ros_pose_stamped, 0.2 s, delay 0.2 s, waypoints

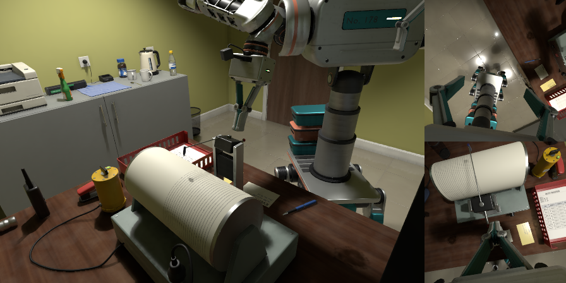R 487 -503 1041, 24 -24 -94, -70 -71 0, 0. L 419 -10 1202, 0 0 -100, 0 -100 0, 144. Camera 1108 -559 1317, -89 -3 -46, 0 100 -5
right_pose: {position: {x: 0.4866, y: -0.5033, z: 1.0411}, orientation: {x: 0.911, y: -0.376, z: 0.160, w: 0.064}}
right_gripper: {position: 0.0000}
left_pose: {position: {x: 0.4194, y: -0.0096, z: 1.2017}, orientation: {x: 1.000, y: 0.002, z: -0.001, w: 0.001}}
left_gripper: {position: 0.1440}

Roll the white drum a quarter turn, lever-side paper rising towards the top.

right_pose: {position: {x: 0.4735, y: -0.5945, z: 1.0333}, orientation: {x: 0.908, y: -0.380, z: 0.162, w: 0.066}}
left_pose: {position: {x: 0.4188, y: -0.0099, z: 1.2020}, orientation: {x: 1.000, y: 0.002, z: -0.001, w: 0.001}}
